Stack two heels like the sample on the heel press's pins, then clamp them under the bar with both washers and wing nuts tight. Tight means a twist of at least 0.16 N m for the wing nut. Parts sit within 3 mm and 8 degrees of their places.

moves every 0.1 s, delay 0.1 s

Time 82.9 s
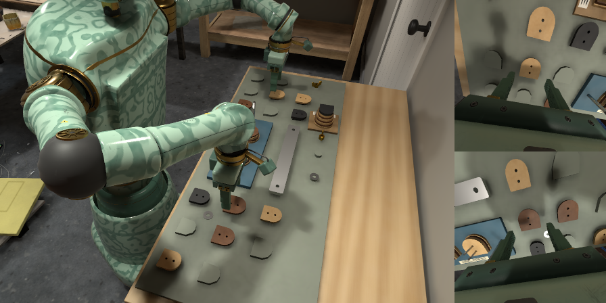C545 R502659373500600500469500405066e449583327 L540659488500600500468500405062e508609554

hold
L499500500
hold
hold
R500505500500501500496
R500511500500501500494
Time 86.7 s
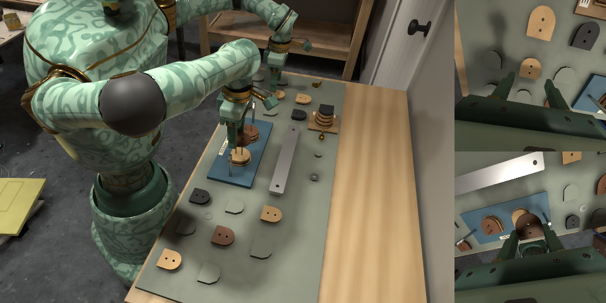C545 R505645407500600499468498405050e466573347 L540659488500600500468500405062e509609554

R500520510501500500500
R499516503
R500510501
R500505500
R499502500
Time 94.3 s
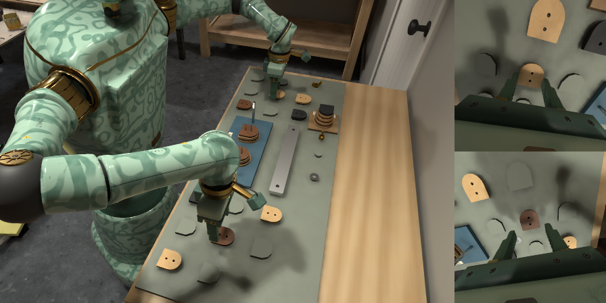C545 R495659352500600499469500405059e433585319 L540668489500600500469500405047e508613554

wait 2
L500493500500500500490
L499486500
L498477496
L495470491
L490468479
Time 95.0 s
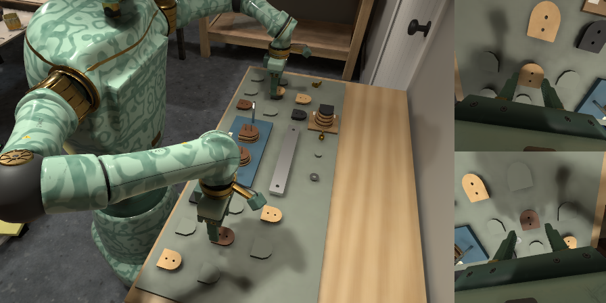C545 R495659352500600499469500405059e433585319 L540662488500600500469500405047e509611554

L485470468
L481474462
L479477460
L478480459
L478483457
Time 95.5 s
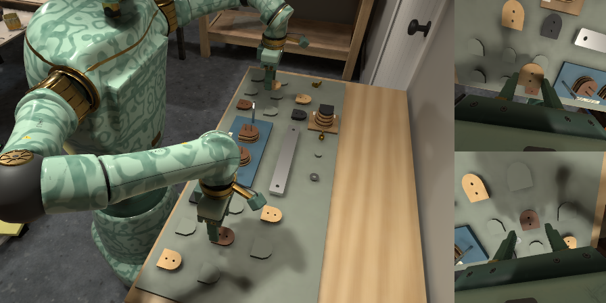C545 R495659351500600499469499405059e433585319 L532647472500600501469501405047e516601542

L478489456
L478495455e512494458
L478498455
L478501456
L481506462
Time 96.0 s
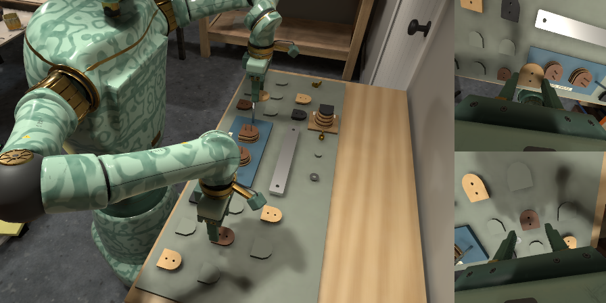C545 R495659352500600499469499405059e433585319 L520642448500600501469501405047e523594520

L484512469499501500500
L490518481
L495520491e502518491
L499516498
L500510500
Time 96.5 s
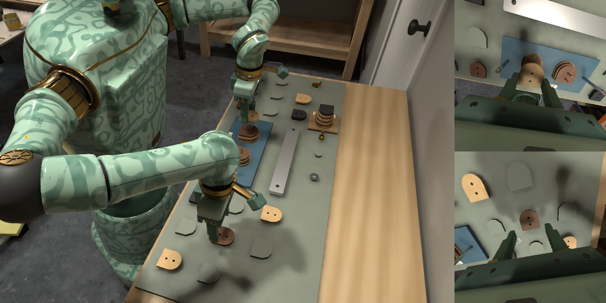C545 R495659351500600499469500405059e433585319 L513649434500600501469501405047e525597506

L500505501
L499502500
hold
hold
hold
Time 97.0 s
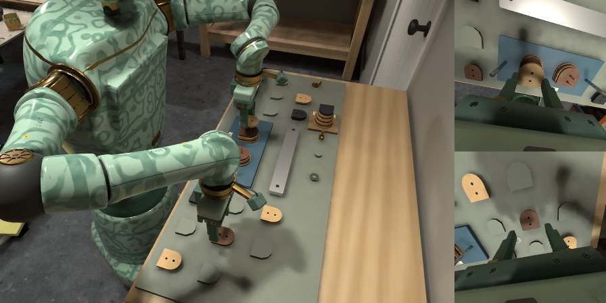C545 R495659351500600499469500405059e433585319 L513652434500600500469500405047e525600506

L500501500
L499503500
L498504500
L498504500
L499505500
L499505500
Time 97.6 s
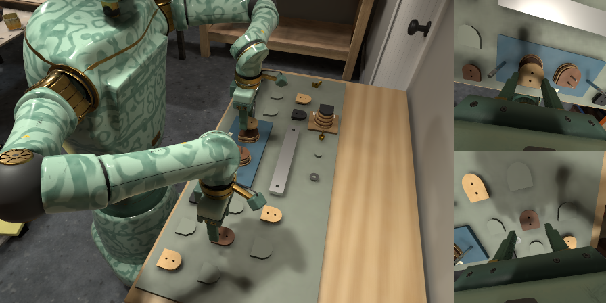C545 R495659351500600499469500405059e433585319 L513654434500600500469500405047e525601505

L499505500
L499505499
L499505500
L499504500
L499504500
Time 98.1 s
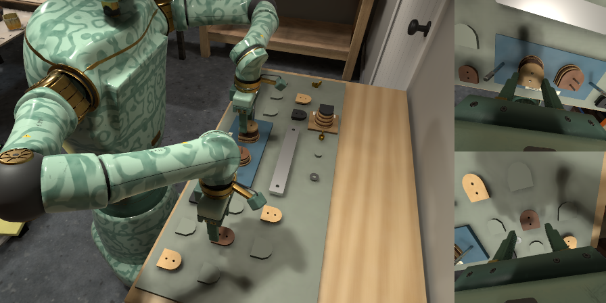C545 R495659352500600499469500405059e433585319 L513657434500600500469500405047e525603505

L499505500
L499505500
L500505500
L500504500
hold
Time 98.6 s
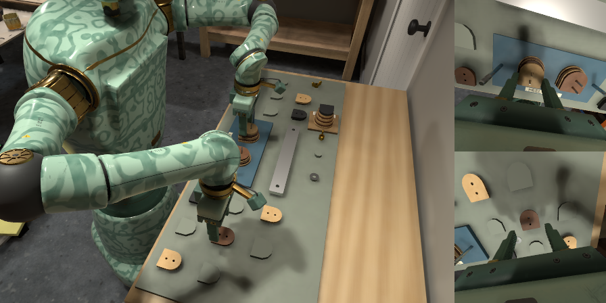C545 R495659352500600499469500405059e433585319 L513660434500600500469500405047e525605505

hold
L499500500500500500515
L499500500500500500509
hold
L500499501
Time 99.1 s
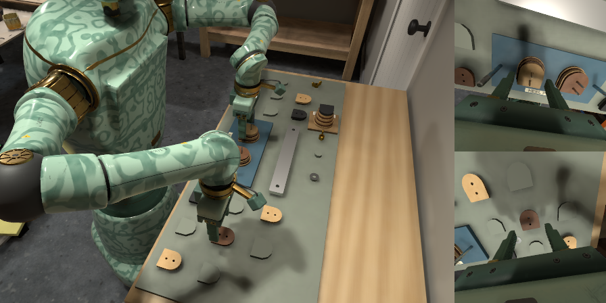C545 R495659351500600499469500405059e433585319 L513660434500600500469500405062e525605505

hold
hold
hold
L499494500
L499486501500499500500
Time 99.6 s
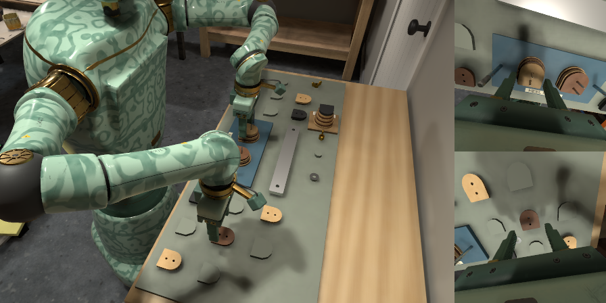C545 R495659351500600499469500405059e433585319 L513660434500600500469500405056e525605505

L499476501
L502469502e499481502
L510466509
L519468519500499500500
L526480527
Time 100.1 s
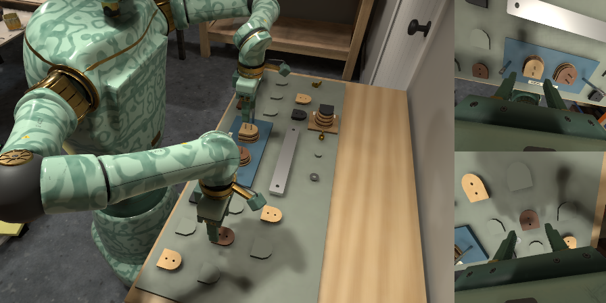C545 R495659351500600500469500405059e433585319 L516646436500600500469500405056e525597508

L530493531500500500505
L533499533
L534500534501499500500e496510529
L533503534
L533506533500499500500
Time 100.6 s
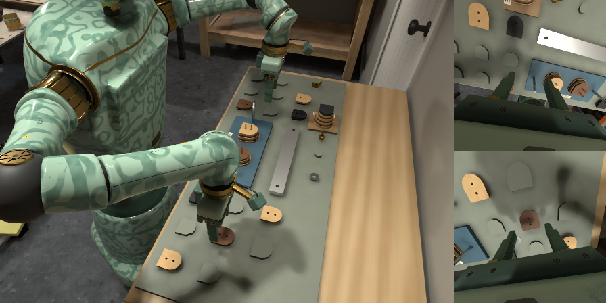C545 R495659351500600499469500405059e433585319 L533643454500600500471500404061e523596524

L533508533
L532510532500499499504
L532512531
L532514530501499499497
L529515528
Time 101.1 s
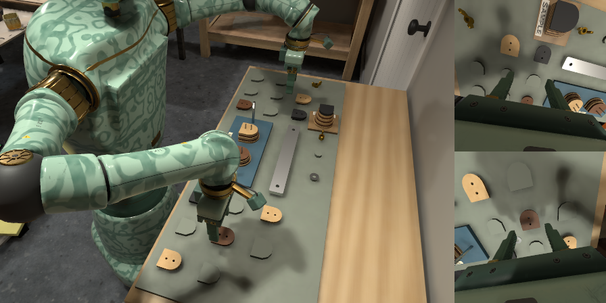C545 R495659352500600499469500405059e433585319 L550648471500600500472500404065e519603535

L525515525
L518516519
L511516512
L506513506500499500500
L502509502
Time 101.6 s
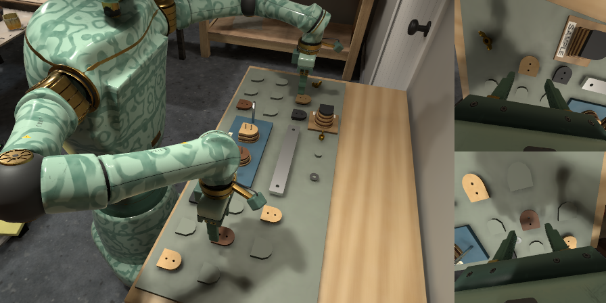C545 R495659352500600499469500405059e433585319 L561657481500600500472500404062e518609539

hold
L499501500
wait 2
L500499500
hold
L500500500500500500497
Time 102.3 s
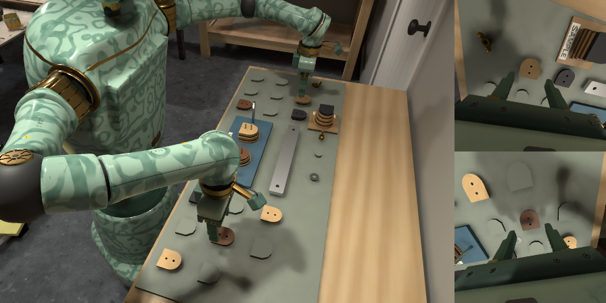C545 R495659352500600499469500405059e433585319 L561659481500600500473500404062e518610539

L499505501
L499510501500501499500
L501514501
L501515501
L500513500
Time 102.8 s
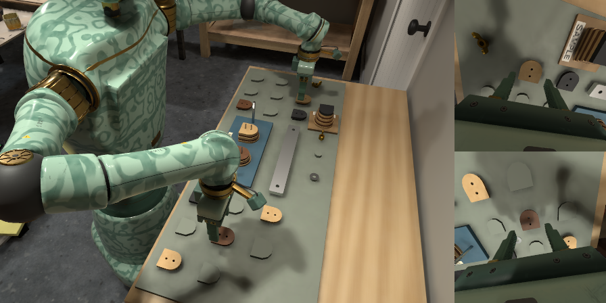C545 R495659352500600499469500405059e433585319 L561663482501600500472500404059e517612540

L499511500500500500503
L499507501
L499504501500500500497
hold
hold
